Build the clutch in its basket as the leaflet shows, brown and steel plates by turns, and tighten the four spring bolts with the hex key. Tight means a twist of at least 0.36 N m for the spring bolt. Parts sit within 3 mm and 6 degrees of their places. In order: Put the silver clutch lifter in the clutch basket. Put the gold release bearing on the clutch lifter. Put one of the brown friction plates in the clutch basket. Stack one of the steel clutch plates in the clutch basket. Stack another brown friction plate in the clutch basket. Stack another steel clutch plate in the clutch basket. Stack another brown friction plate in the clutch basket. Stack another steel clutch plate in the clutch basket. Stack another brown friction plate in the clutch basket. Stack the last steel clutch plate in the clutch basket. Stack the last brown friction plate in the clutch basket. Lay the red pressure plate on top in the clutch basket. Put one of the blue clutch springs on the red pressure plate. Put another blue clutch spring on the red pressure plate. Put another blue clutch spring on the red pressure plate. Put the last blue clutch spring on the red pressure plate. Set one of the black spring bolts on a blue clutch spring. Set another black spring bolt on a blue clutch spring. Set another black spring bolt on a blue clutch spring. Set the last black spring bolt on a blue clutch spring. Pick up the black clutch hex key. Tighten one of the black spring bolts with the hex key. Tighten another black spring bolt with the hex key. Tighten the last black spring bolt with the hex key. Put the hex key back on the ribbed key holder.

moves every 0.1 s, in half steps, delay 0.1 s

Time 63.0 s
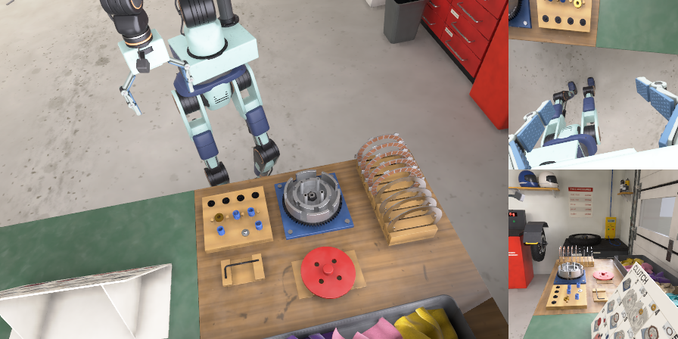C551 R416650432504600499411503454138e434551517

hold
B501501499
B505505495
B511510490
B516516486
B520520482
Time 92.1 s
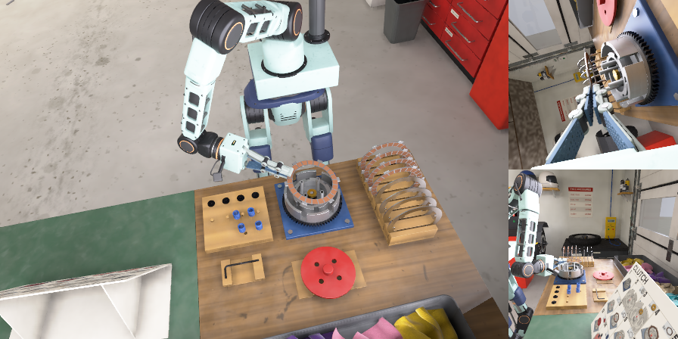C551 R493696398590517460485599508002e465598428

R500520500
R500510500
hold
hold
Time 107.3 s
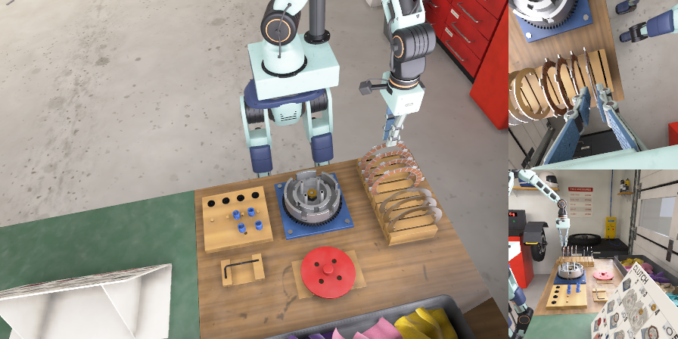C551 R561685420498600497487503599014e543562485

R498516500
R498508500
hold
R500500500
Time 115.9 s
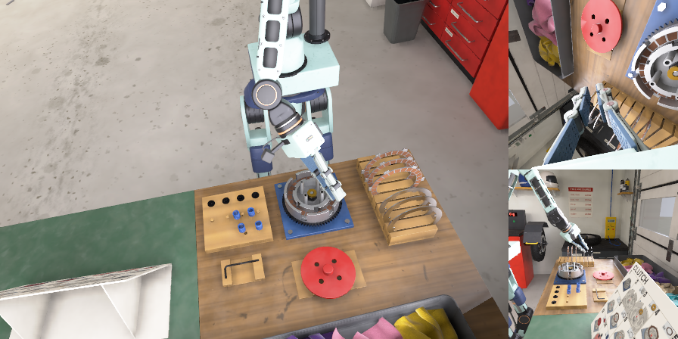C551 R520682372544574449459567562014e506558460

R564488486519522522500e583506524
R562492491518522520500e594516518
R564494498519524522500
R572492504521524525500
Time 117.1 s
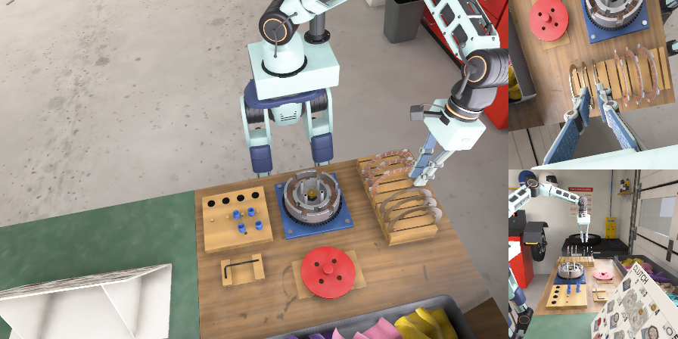C551 R569678382473596490484505599014e566589465

R502544504502502498500
R500528500
R500518500
hold
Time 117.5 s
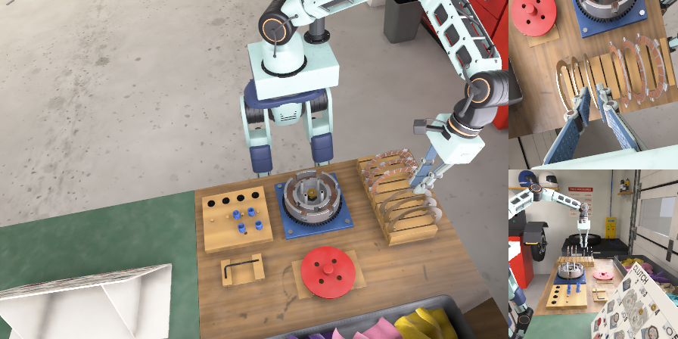C551 R571687383472596493487503599014e568594463

hold
hold
R500500500500500500486
hold
hold
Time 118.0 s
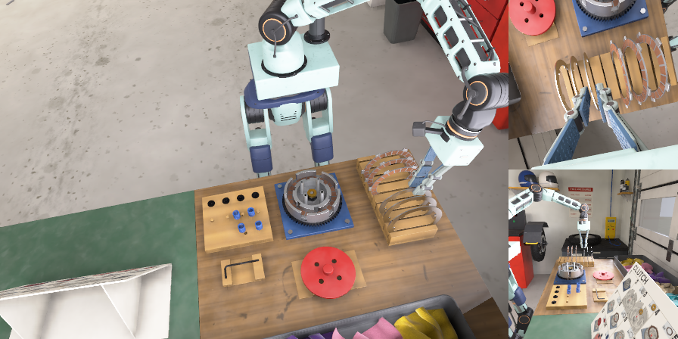C551 R571688383472596493487503599014e568595463

hold
hold
hold
R500488500
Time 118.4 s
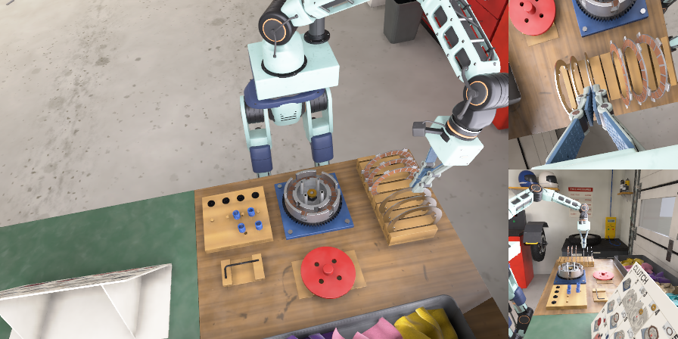C551 R571688383472596493487503599001e569595463

R500466500
R500432500
R500400500
R500378500
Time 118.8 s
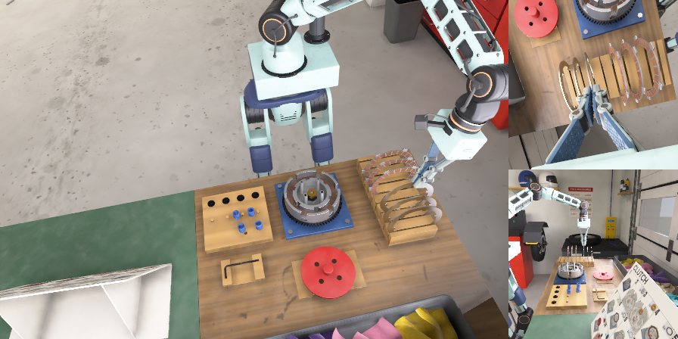C551 R571681383472596493487503599001e567591464

R498376500
R496386496
R490408490
R488434484
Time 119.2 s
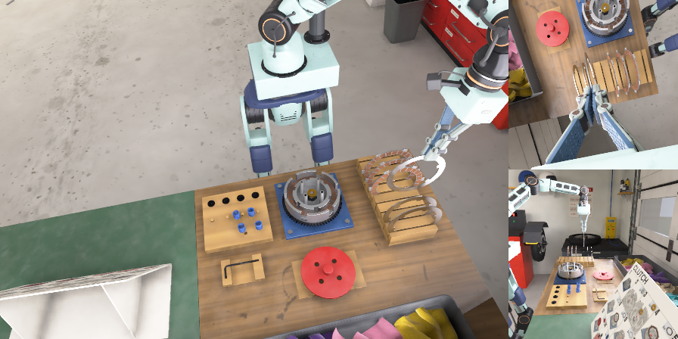C551 R571655383473596493487503599001e561584464

R488460484
R492482490
R496494496
hold
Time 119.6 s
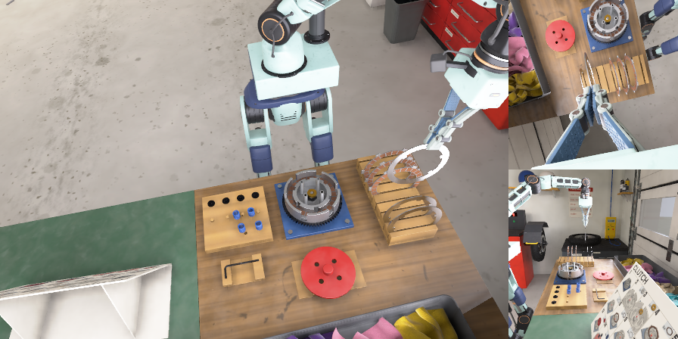C551 R568644380472596494487503599001e558583461

hold
R488502494496496496500
R470506487490490490500
R448510481484484484500e471446547
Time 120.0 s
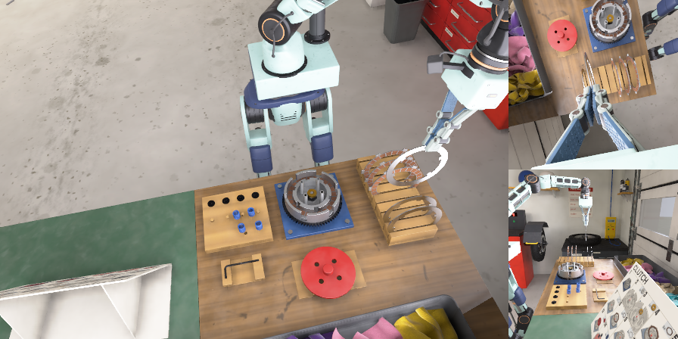C551 R567645379475596491485505599001e557582462

R433512474479478477500e453432553
R421518474475472473500e427422550
R413522478473470471500e407424542
R412524484473470469500
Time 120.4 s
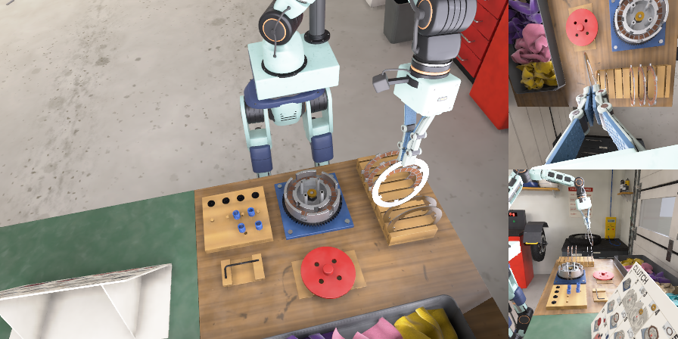C551 R551650372495596472470525592001e547567472

R418524492473472469500
R426526500475474473500
R430524506477474475500
R434524510479476475500
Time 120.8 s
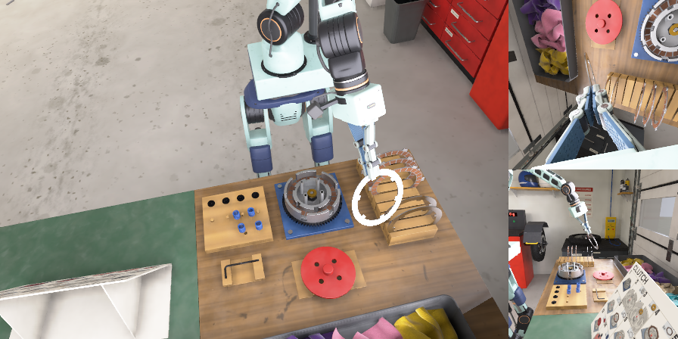C551 R534657370523587456460550577001e523555477

R436526514479476477500
R440528517479476477500
R437534525477474475500
R433536532475474473500
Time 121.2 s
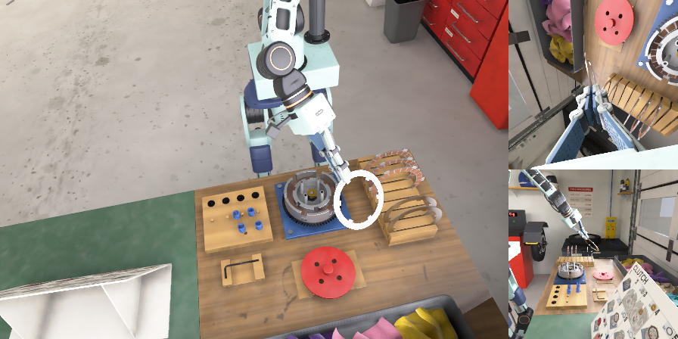C551 R521664373547572449459569560001e509553473

R429538542473472471500e468540403
R429544550471470471500
R431550556471470471500
R432552566471470471500
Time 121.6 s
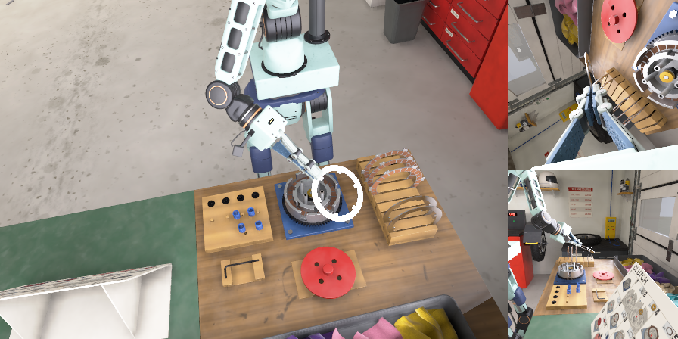C551 R506674381571548448466587535001e501562454

R436554572473470471500
R442560575475472471500e380618421
R463570553484480480500e395602453
R483578530492488490500
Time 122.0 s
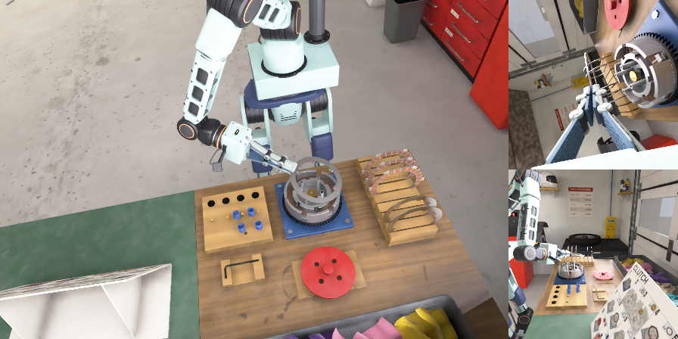C551 R494686395588521458482598511001e477585432

R496566512
R500552504
R500532502500500502500
R500522502
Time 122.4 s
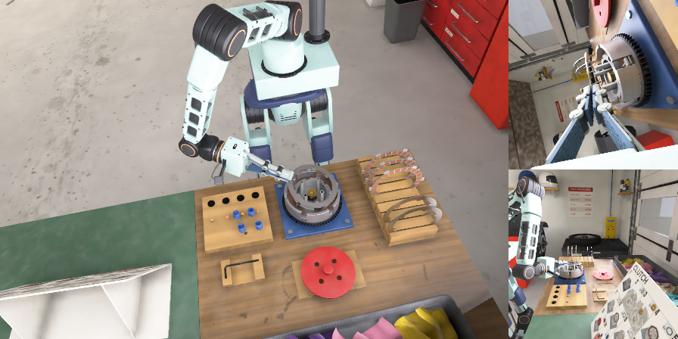C551 R493699397590518461484598508001e466600426

hold
R500502500
R500500500
hold
